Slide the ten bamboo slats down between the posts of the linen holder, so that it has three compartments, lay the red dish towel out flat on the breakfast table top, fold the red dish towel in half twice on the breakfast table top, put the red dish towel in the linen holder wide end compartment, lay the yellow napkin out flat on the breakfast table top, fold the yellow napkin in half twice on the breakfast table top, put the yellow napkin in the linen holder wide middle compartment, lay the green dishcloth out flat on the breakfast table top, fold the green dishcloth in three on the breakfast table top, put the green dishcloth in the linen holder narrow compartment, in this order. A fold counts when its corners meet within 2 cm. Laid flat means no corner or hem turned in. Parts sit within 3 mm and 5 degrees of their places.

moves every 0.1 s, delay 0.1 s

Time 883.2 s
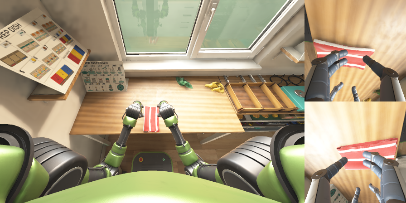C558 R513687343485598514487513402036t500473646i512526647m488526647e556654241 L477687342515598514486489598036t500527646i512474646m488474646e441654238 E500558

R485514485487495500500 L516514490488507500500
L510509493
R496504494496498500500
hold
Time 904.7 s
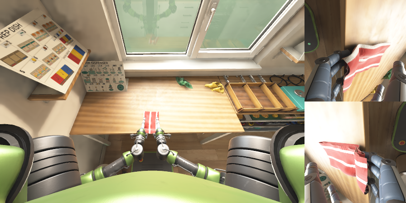C558 R507704311485584551495551414101t500403633i512521647m488522647e588646228 L484705310515584552495448586101t500597632i512479646m488478647e406644222 E500558

R500501497502500500500t500515509i500496500m500496500 L500500497501500500500t500485509i500504500m500504500
R500502494504500500500t500527513i500495500m500495500 L500501494503500500500t500473513i500505500m500505500
R500503492505500500500i500495500m500495500 L500503491505500500500m500505500
R500503491505500500500t500514505i500495500m500495500 L500503489506500500500t500486505i500505500m500505500
R500502491505500500500t500508501i500495500m500495500 L500504489506500500500t500492501i500505500m500505500
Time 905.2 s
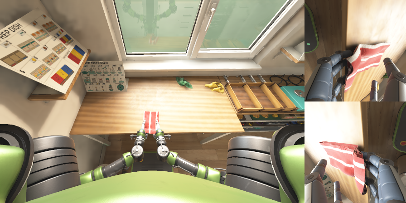C558 R507705310485583554495554416075t500425644i512517647m488518647e590646229 L484705309515583554495446584075t500575644i512483646m488482647e405643224 E500558

R500502491506500500500t500506500i500495500m500495500 L500504490505500500500t500494500i500505500m500505500
R500503490506500500500t500505500i500495500m500495500 L501503491505500499500t500495500i500505500m500505500
R500503490505500501500t500505500i500495500m500495500 L501503492505500499500t500495500i500505500m500505500
R500502493504500501500t500505500i500495500m500494500 L501502494t500495500i500505500m500505500
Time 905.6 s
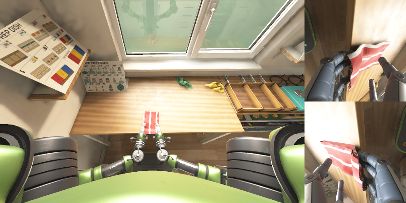C558 R507706307485579559495559419060t500434645i512512647m488512647e592646233 L484706306515580559494441581060t500566645i512489647m488488647e402643229 E500558

Rt500505500i500495500m500494500 Lt500495500i500505500m500506500
R500500498501500500500t500505500i500494500m500494500 L500500498t500495500i500505500m500506500
R500500499t500505500i500494500m500494500 Lt500495500i500505500m500506500
Rt500505500i500494500m500495500 Lt500495500i500505500m500506500
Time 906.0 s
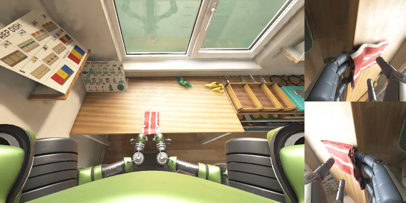C558 R507706305484577562494562421048t500441646i512506647m488505647e593645235 L484707305516578561494439579048t500560645i512494647m488494647e401643231 E500558

Rt500505500 Lt500495500i500504500
Rt500505500 Lt500495500
Rt500505500 Lt500495500
Rt500505500 Lt500495500
Rt500505500 Lt500495500
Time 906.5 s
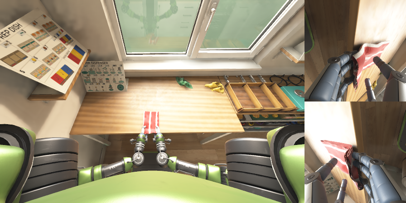C558 R507706305484577562494561421034t500449646i512500647m488501647e593645235 L484707305516578561494439579034t500551645i512500647m488500647e401643231 E500558

Rt500505500 Lt500495500
Rt500505500 Lt500495500
Rt500505500 Lt500495500
Rt500505500 Lt500495500
Rt500505500 Lt500495500
Rt500505500 Lt500495500
Rt500505500 Lt500495500
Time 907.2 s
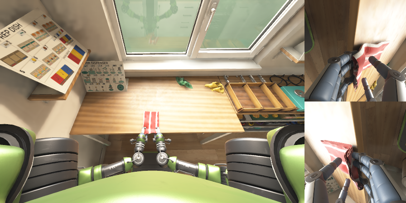C558 R507706305484577562494561421024t500459646i512500647m488501647e593645235 L484707305516578561494439579024t500541645i512500647m488500647e401643231 E500558

Rt500505500 Lt500495500
Rt500505500 Lt500495500
Rt500505500 Lt500495500
Rt500505500 Lt500495500
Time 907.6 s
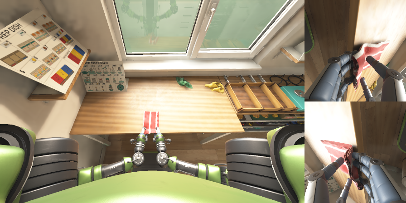C558 R507706305484577562494561421018t500465646i512500647m488501647e593645235 L484707305516578561494439579018t500535645i512500647m488500647e401643231 E500558

Rt500505500 Lt500495500
Rt500505500 Lt500495500
Rt500505500 Lt500495500
Rt500505500 Lt500495500
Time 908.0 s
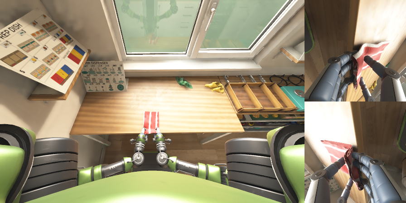C558 R507706305484577562494561421012t500471646i512500647m488501647e593645235 L484707305516578561494439579012t500529645i512500647m488500647e401643231 E500558

Rt500505500 Lt500495500
Rt500505500 Lt500495500
Rt500505500 Lt500495500
Rt500505500 Lt500495500
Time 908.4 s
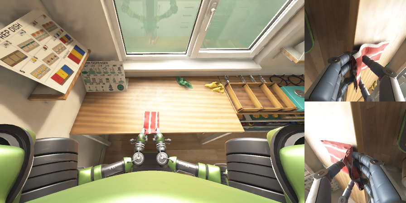C558 R507706305484577562494561421006t500477646i512500647m488501647e593645235 L484707305516578561494439579006t500523645i512500647m488500647e401643231 E500558

Rt500506500 Lt500495500
Lt500495500
Rt500507499m500499499 Lt500494500
Rt500507499 Lt500494499
Rt500509496i500492496m500492496 Lt500497499i500502499m500502499
Rt500520491i500483491m500483492 Lt500485494i500511494m500511494
Rt500530484i500476485m500476486 Lt500475487i500520489m500520488
Rt500531482i500475484m500476485 Lt500468482i500524485m500524485
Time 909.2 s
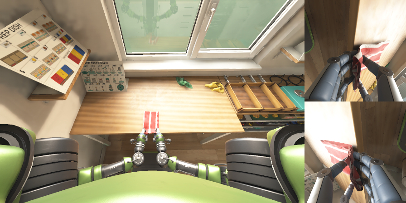C558 R507706305484577561494561421001t500483646i512502647m488500647e593645235 L484707305516578561494439579001t500517646i512499647m488499647e401643231 E500558

Rt500531483
Ri500475485 Lt500469483
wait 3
R499498500 L500498500
R499495500499500500500 L500495501
R499489502498500500500 L500488502498501500500
R500483504496500500500 L500482504497501501500
R501477507494500500500 L500475506494501501500
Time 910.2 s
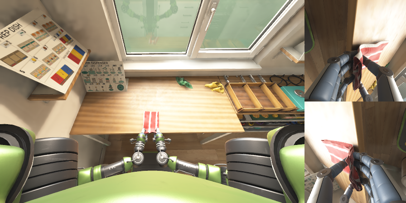C558 R506705305484578560494560420001t500483646i512502647m488500647e593645235 L484705305516578560494440580001t500517646i512499647m488499647e400643231 E500558

R501472509492499500500 L500470509492500501500
R501464513491499500500 L499463514491500500500
R501459516491499500500 L499458517490500500500
R500460517492500500500 L499460517492501500500
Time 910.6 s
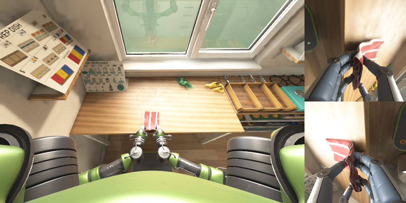C558 R507696308484583553495553415001t500483645i512502647m488500647e592645230 L484696308515583553495447585001t500517646i512499647m488499647e402642225 E500558

R500466514494500500500 L501466514494501500500
R500478509 L501478509
R500488505
hold
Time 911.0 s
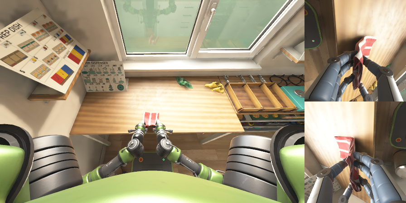C558 R507686313484587547495547412001t500483645i512502647m488500647e588646225 L484686312515587547496453588001t500517646i512499647m488499647e407643219 E500558

hold
hold
R500494503499500500500 L500494504499500500500
R500487507497500499500 L500488508497500500500
R501478516495500500500 L500478516496500500500
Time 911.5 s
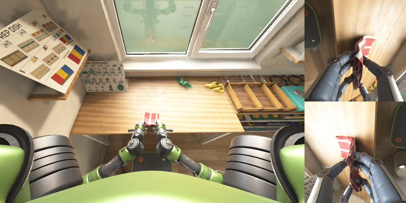C558 R507685313484587547495547412001t500483645i512502647m488500647e587646225 L484685313515587547496453588001t500517646i512499647m488499647e408643219 E500558

R501471523494500500500 L500471522494500500500
R501465528494500500500 L500465527494500500500
R501461531494499500500 L501462531493500500500
R501461533494499500500 L501461533493500500500
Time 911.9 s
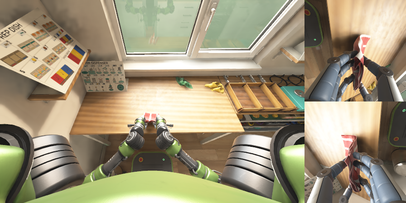C558 R507677319485589542495542409001t500483645i512502647m488500647e579648224 L484678319515589542496458591001t500517645i512499647m488499647e416646218 E500558

R501461535493499500500 L501460534493501500500
R502460538494500499500 L501459536494501501500
R502458540494500499500 L501458539495501501500
R501457543495500499500 L502457543495501501500
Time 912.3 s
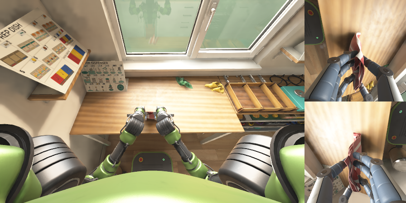C558 R507665330484592535496535406001t500483645i512502647m488500647e565653232 L485665329516592535496465594001t500517645i512499647m488499647e430652227 E500558

R501457544495499500500 L502456546495500500500
R500460545496499500500 L503458546495501500500
R501463544496499500500 L502461545496501500500t500470483
R501467542 L500466542
